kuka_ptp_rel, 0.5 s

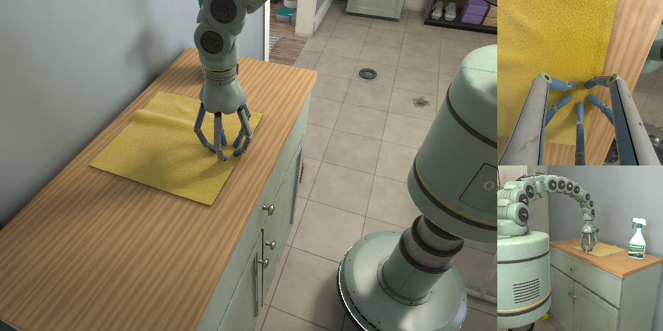R joints 57 24 12 9 -8 23 -123, 198 -574 922, 0 -1 -100, 71 71 -1, 34, tips 0 -24 191, 22 -7 191, 13 18 191, -14 19 191, -23 -8 192. Torso joints 228. Camera 703 -298 1484, -62 -27 -74, -38 93 -3

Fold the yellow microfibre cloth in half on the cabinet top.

PTP_REL {A1 -0.25, A2 -3.49, A3 -0.14, A4 4.16, A5 -4.78, A6 -2.14, A7 5.18}
GRIP(37.5)
SET_index({index_x 1.1, index_y 0.0, index_z 0.2})
